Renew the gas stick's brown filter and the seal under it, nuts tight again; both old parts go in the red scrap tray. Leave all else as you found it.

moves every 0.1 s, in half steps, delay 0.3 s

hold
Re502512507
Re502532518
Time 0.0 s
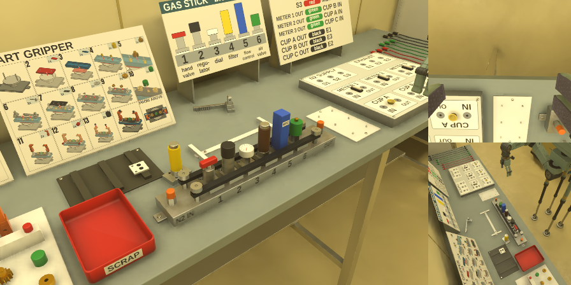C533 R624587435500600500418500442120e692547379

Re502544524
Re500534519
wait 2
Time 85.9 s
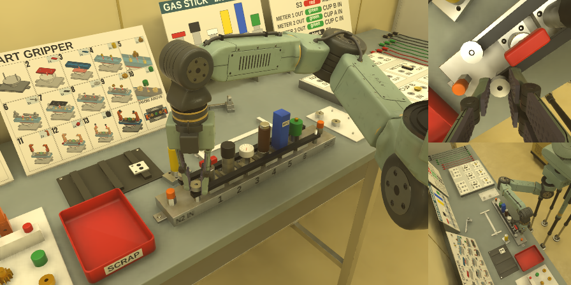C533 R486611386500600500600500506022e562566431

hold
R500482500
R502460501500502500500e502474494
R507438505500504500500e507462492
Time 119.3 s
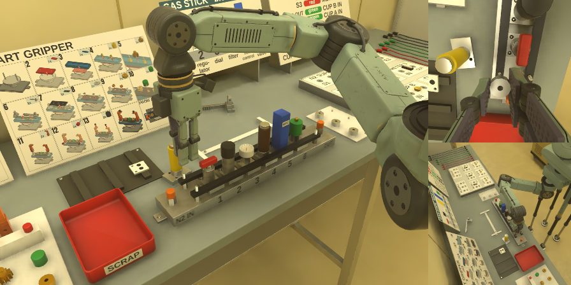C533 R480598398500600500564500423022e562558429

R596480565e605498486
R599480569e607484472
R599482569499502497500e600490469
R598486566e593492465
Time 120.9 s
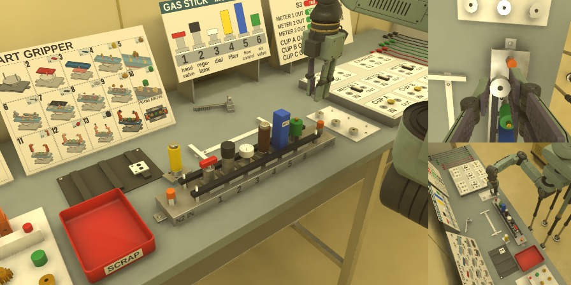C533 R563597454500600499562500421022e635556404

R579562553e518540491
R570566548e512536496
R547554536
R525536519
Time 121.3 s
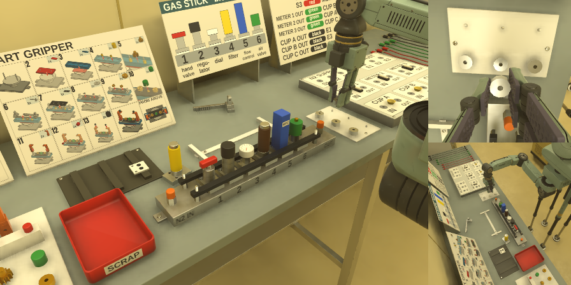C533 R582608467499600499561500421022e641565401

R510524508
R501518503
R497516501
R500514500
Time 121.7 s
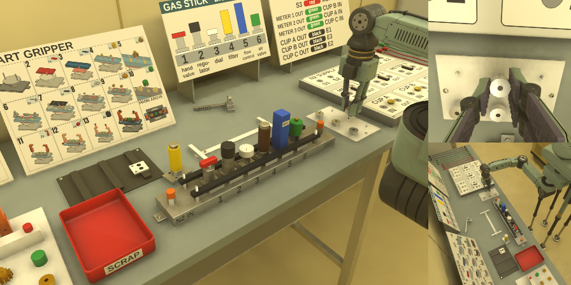C533 R593620474500600500561500421022e643571400

R500508500
hold
hold
R500500500500500500510
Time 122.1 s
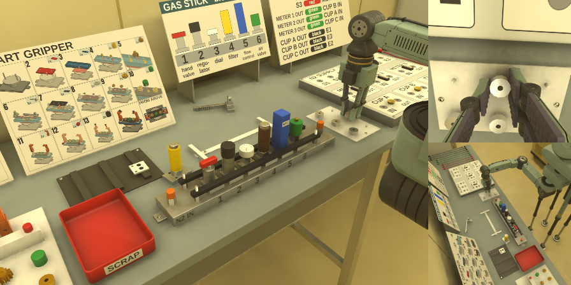C533 R594624475500600500561500421022e643574400

R500500500500500500509
hold
hold
R500496500
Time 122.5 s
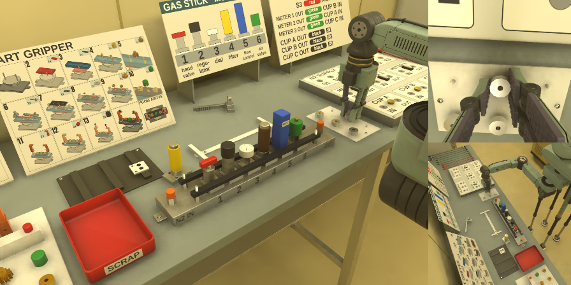C533 R594624475500600500561500421023e643574400

R500476500
R497452497e496470499
R486432485e494458498
R473422469500502500491e495458496
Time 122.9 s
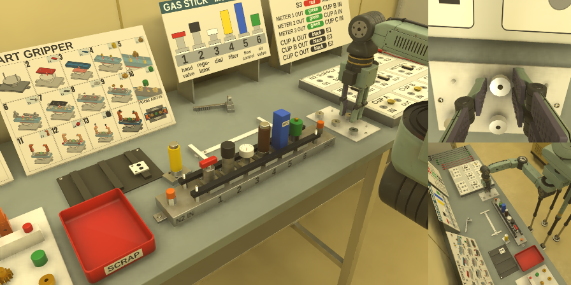C533 R594623475500600500561500421031e643574400

R454426450e496460492
R437432431e497462490
R427444419498502499500e494462492
R424458416e493468495
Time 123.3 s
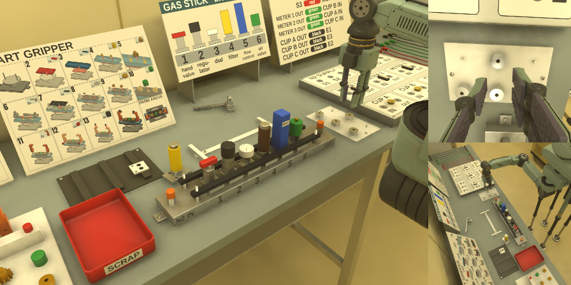C533 R590609470500600501560500420029e643566399

R422464413e489472500
R420466413497502501500e484468503
R419466410e479464505
R417466409e473462510
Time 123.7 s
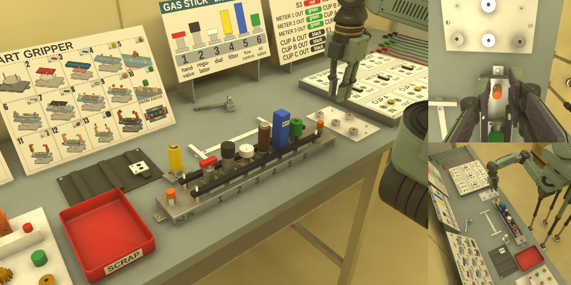C533 R573597453501600501559500419022e642558397

R419470410e468460512
R417478409497502501500e461466520
R416488407e454490541
R414500408
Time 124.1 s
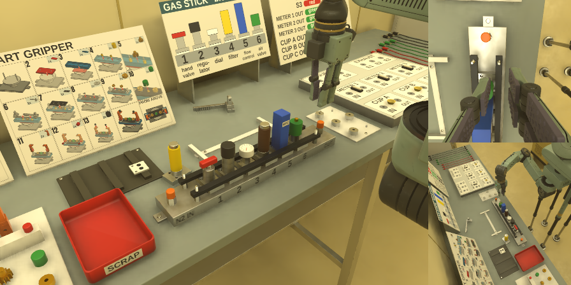C533 R556589433501600501559500419022e637550398

R422522415499502502500e445492542
R428542422e440510551
R444554453
R460560488
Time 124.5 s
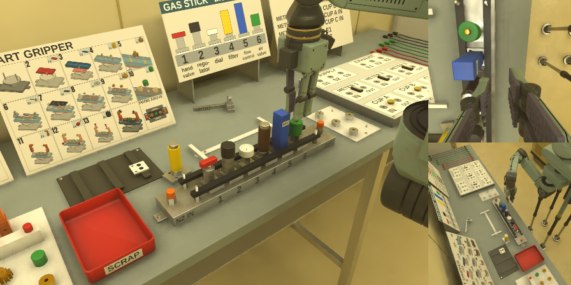C533 R537588413501600501558500418022e627545405

R471556511
R477550524
R482546528e486518514
R483544524e489516513
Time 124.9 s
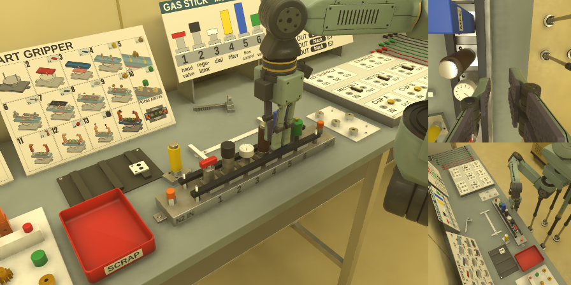C533 R527600406501600500557500418022e616546414

R490536516e492514510
R495532507e495514507
R499526502e503510503
R500524500
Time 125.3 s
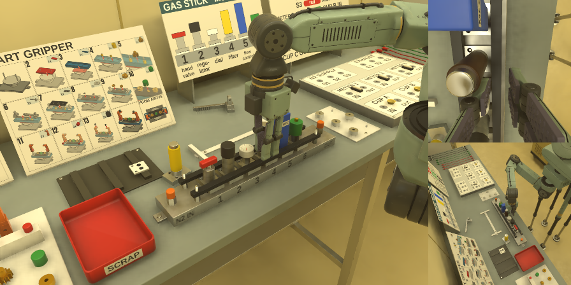C533 R523610411500600500557500418022e613551418

R500516500
R501506498500500500485
hold
R500498500
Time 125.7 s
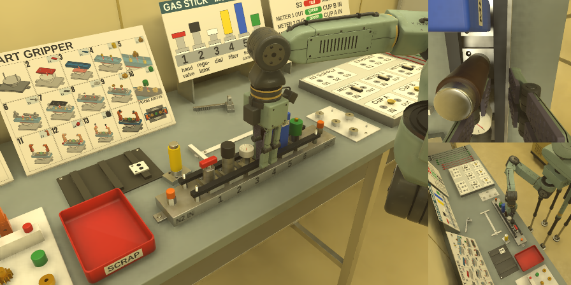C533 R522615412500600500557500418022e613553419

hold
hold
hold
hold
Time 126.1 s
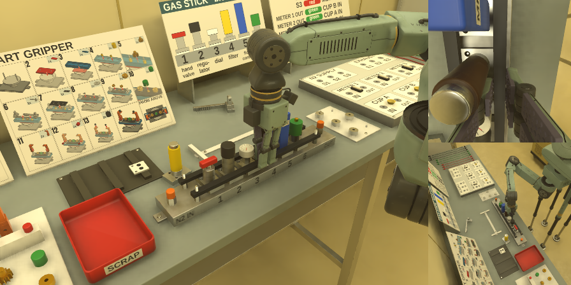C533 R522616411500600500557500418014e613554419

hold
hold
hold
R500486500
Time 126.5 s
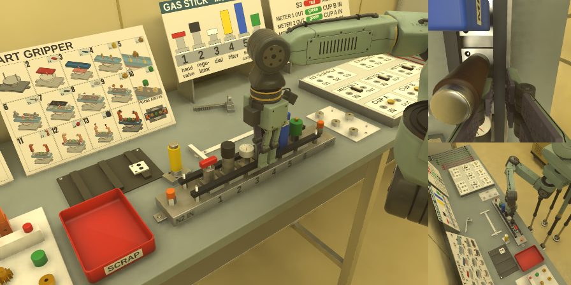C533 R522616411500600500557500418013e612554419

R500470500
R500464500
R501464498
R507460492e506482489
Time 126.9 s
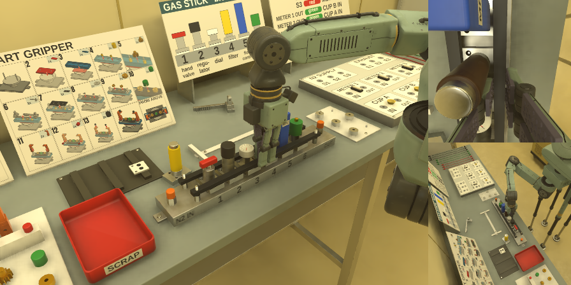C533 R522614411500600500557500418013e613553419

R512454483e510476484
R512444483e508474484
R508432488e503474484
R501426503e496474488
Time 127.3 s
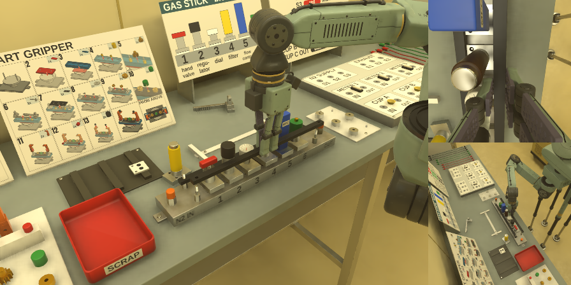C533 R523605410500600500557500418013e613550418

R493430521e487476493
R481456548e476486507
R470486574e466500518
R462508597e459510526
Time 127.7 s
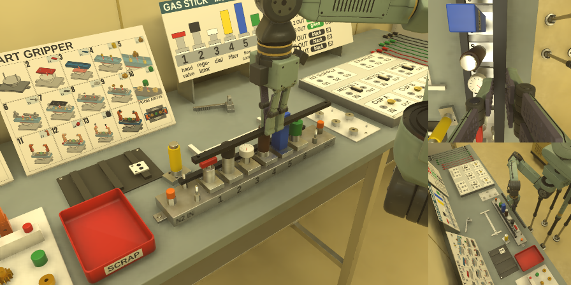C533 R525590409500600500557500418013e614545414

R458520608e453518530
R455534609e451524531
R458548602e453530530
R463566593e458536528
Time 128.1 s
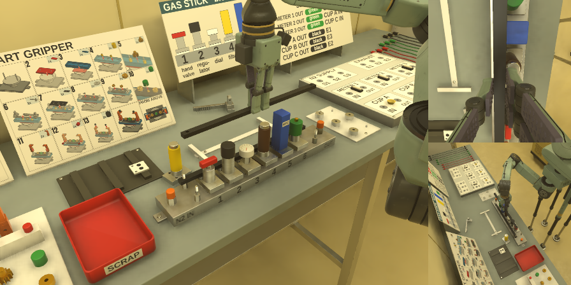C533 R518588426501600499557499418013e607544417

R466580584e463544527
R475588565e472548524
R482590547e483546519
R489572524e496538511
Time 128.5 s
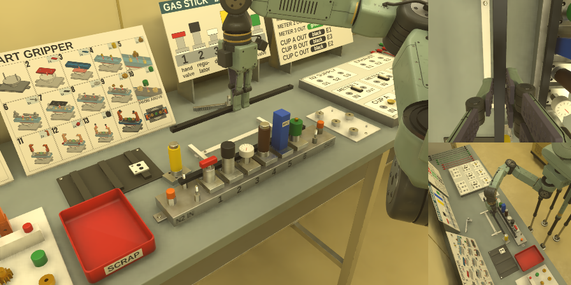C533 R509599448501600499557499418013e596551424

R497552509e500526506
R499536502e503516503
R500526500e501510503
R500522500
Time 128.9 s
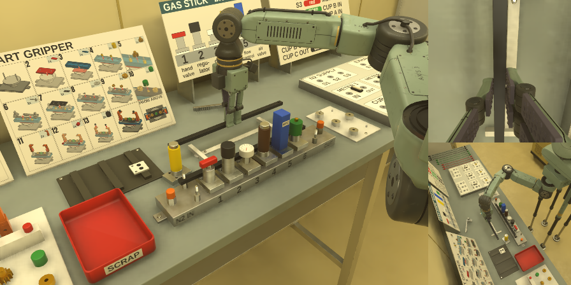C533 R506616456500600500557500418013e592560429

R500520500
R500512500
hold
hold
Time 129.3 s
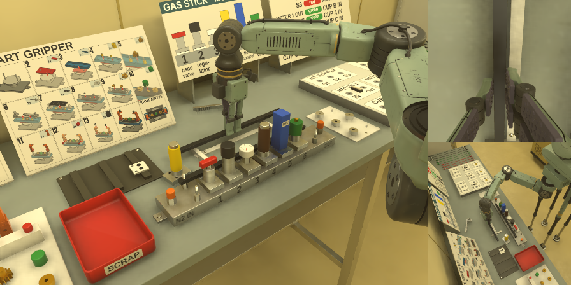C533 R506622456500600500557500418013e592563429

R500500500500500500510
R500500500500500500508
hold
hold
R500488500
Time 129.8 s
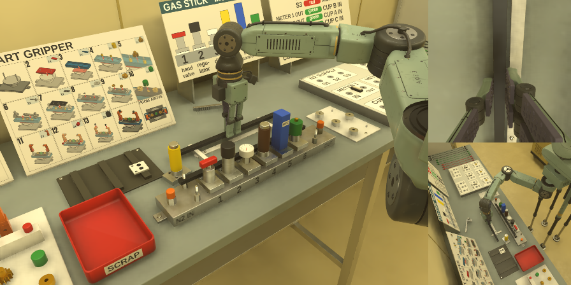C533 R506623456500600500557500418014e592564430

R500466500
R501454498500502500500
R501460498500506500500
R501470496500524500500e500476494
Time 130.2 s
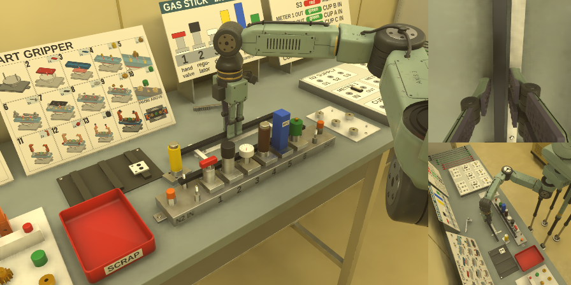C533 R506622457500600500557500418022e592564429

R502476488500554500500e503470491
R503478480500580500500e506468489
R503476473500598500500e507462486
R504474472500608500500e507480492
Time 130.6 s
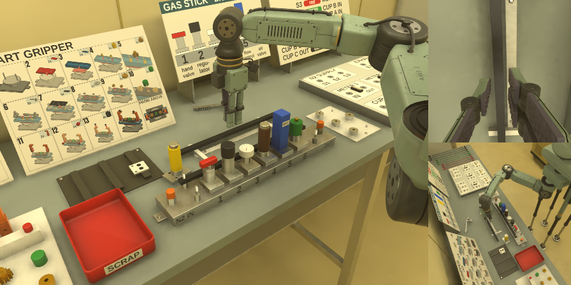C533 R506614456500600500550500413022e592559428

R504472472498608499500
R503474473497610501500e508496496
R504474472500612500500e508490494
R505478468500612500500e508490494
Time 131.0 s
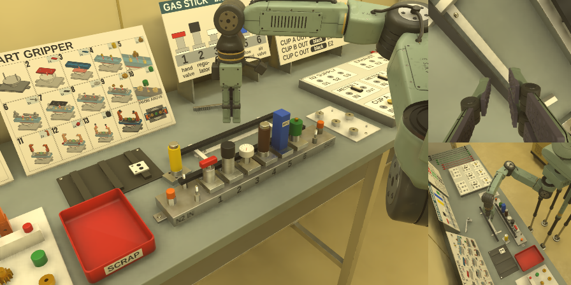C533 R507608451500600501481501402022e594553426

R504480465500612500500e509488493
R504484465498612499500e508492494
R506484466498612499500e506490494
R506482466500610500500e511492493
